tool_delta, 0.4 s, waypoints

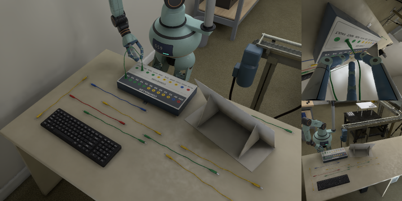R -79 1018 1344, 44 65 -62, 66 -70 -27, 16, tips 0 -16 147, 14 8 147, -14 8 147. Base. Camera 1147, 0 71 70, 100 0 0

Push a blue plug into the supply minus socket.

R447512467535506480499t500500500i500500500m500501500 B500500500
